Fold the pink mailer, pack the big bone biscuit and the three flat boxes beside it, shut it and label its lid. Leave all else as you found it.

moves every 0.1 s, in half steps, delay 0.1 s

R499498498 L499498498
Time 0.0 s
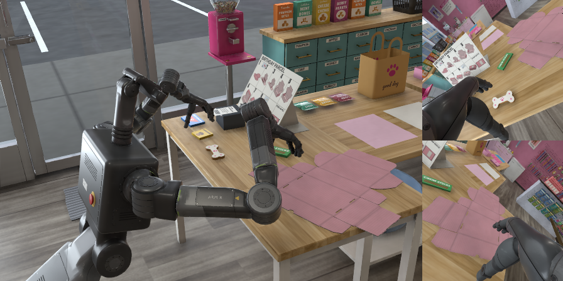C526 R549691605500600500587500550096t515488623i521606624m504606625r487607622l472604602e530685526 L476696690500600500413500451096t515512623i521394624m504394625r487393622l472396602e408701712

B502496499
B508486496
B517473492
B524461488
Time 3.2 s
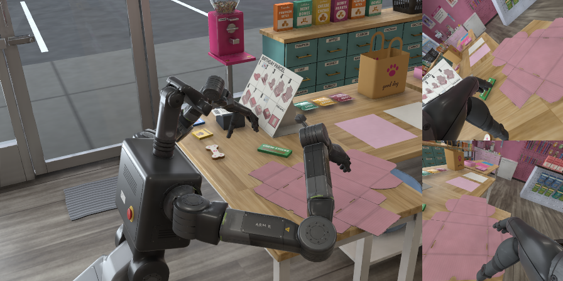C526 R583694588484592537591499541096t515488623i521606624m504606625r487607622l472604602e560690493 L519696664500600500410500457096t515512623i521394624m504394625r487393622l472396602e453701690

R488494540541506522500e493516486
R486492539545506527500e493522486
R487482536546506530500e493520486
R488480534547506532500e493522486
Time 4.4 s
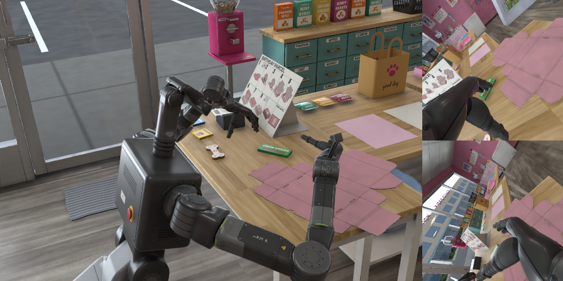C526 R581675605461486591585532541096t515488623i521606624m504606625r487607622l472604602e555702482 L519696664500600500410500457096t515512623i521394624m504394625r487393622l472396602e453701690

R518442479562502540500e496518499
R513434494564502525500e505516520
R514430504561508513500e512514540
R525436504557518512500e515510550
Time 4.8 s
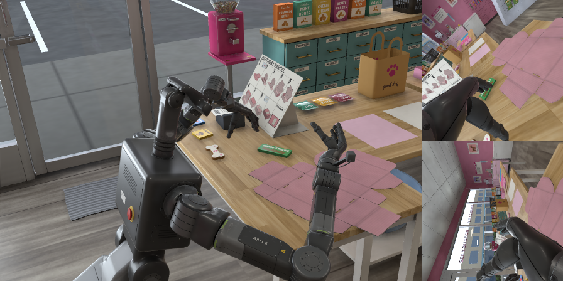C526 R585661601472439574577531555096t515488623i521606624m504606625r487607622l472604602e554705482 L519696664500600500410500457096t515512623i521394624m504394625r487393622l472396602e453701690

R542456500548530517500e514510552
R558478497540538524500
R568504495528546531500e513508555
R573530498515552537500
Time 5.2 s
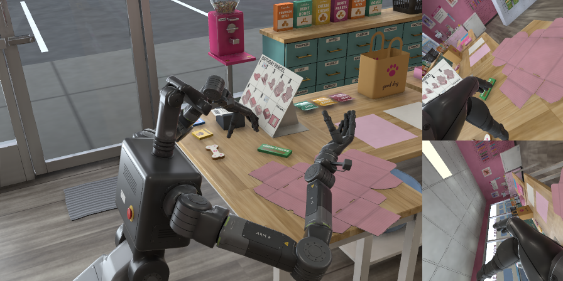C526 R596653601496416554585526546096t515488623i521606624m504606625r487607622l472604602e557707492 L519696664500600500410500457096t515512623i521394624m504394625r487393622l472396602e453701690

R572558500502554544500
R563582506489556548500
R549606508474554553500
R532624512460548556500
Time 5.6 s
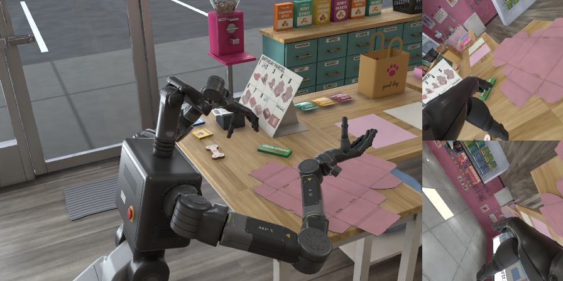C526 R613668601542423548584553511096t515488623i521606624m504606625r487607622l472604602e559708503 L519696664500600500410500457096t515512623i521394624m504394625r487393622l472396602e453701690

R517632507454540562500
R506622498467532569500e502496550
R500598487493524572500e502488537
R495576480514522571500e503484527
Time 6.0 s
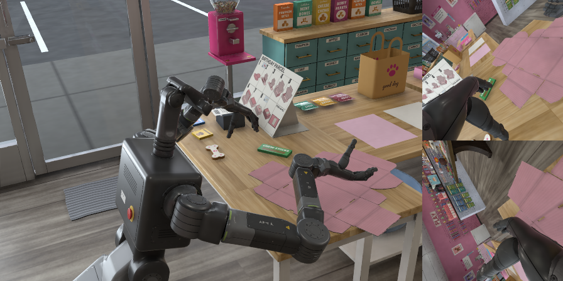C526 R617696602581465547550582474096t515488623i521606624m504606625r487607622l472604602e559708514 L519696664500600500410500457096t515512623i521394624m504394625r487393622l472396602e453701690

R486564479522524571500e503484520
R471560483522524571500e503484520
R457552487520524569500e505484520
R447544489515520567500e504484518
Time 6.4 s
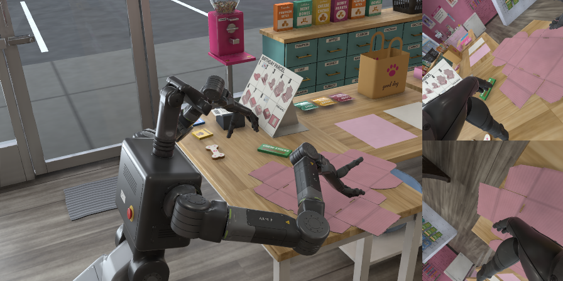C526 R614711598595506530500599483096t515488623i521606624m504606625r487607622l472604602e560705518 L519696664500600500410500457096t515512623i521394624m504394625r487393622l472396602e453701690

R438536492511518564500e502486518
R432526492508518561500e501484516
R430518494508520561500e501484516
R444512503518530557500e501484516
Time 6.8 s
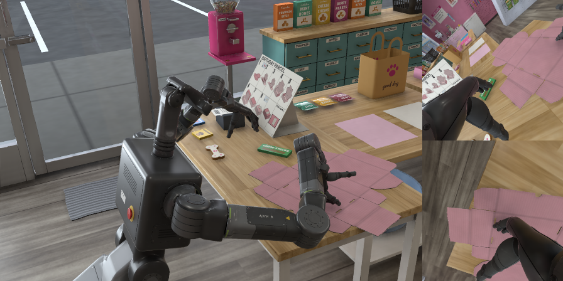C526 R599720596585550518450586494096t515488623i521606624m504606625r487607622l472604602e560701522 L519696664500600500410500457096t515512623i521394624m504394625r487393622l472396602e453701690

R469512513526546552500e501486516
R491512518532560544500e501488515
R503508522532564538500e500488513
R506502523529560534500e499488511
